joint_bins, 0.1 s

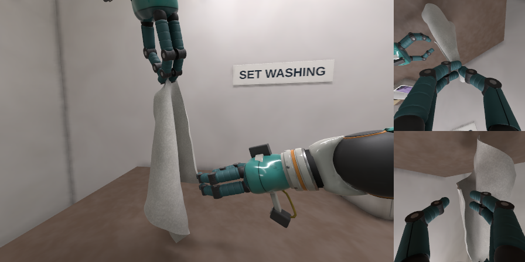R joints 76 58 -86 116 -6 -16 -3, 485 20 178, 47 81 -34, -86 51 0, 38, tips 0 -28 146, 12 27 147, -12 27 147. L joints 151 59 -116 111 -72 64 125, 465 117 397, 49 4 -87, 51 80 32, 0, tips 0 7 143, 12 -4 145, -12 -8 146. Torso joints 485. Base. Head 8 5. Camera 199 13 306, 99 14 -9, 14 -99 0

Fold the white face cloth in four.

128 128 128 128 128 128 128 76 128 128 128 128 128 128 128 128 128 128 128 128 128 128 128 128 0 128 128 128 128 128 128 128 128 128 128 128 128 128 128 128
